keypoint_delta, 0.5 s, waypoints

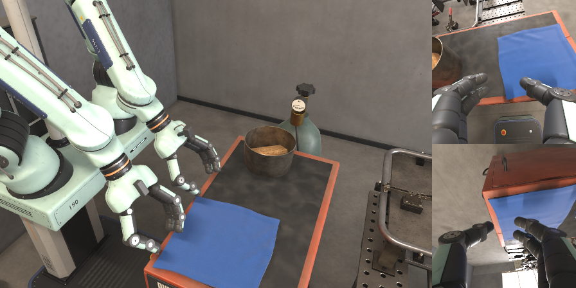R -115 609 484, 45 88 -19, 56 -11 82, 40, tips 0 -32 176, 15 30 178, -15 30 178. L -32 608 671, 57 80 -19, -45 12 -88, 64, tips 0 44 176, 15 -43 178, -15 -42 178. Camera 701, 0 59 80, 100 0 0

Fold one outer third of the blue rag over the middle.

R501513503497501496502500503t500500500i500500500m500500500 L480518487504496494512489499t500500500i500499500m500500500
